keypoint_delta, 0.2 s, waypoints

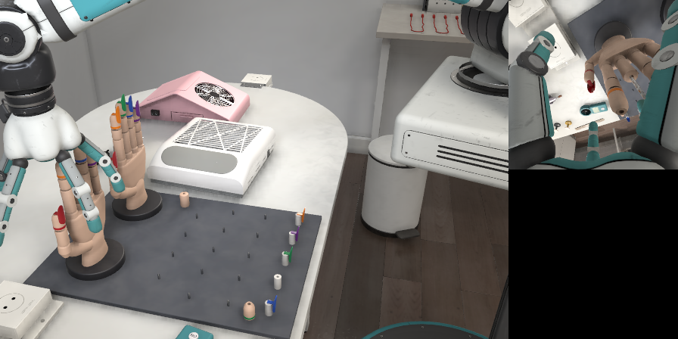R -288 421 642, 5 100 0, 99 -5 -9, 158, tips 0 -87 147, 113 -36 129, 51 70 148, -51 70 148, -112 -36 130. Camera 598, 0 50 87, 100 1 0

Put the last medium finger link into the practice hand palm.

R500500500496500500505500500t500498499i500500500m502502499r498502499l500500500
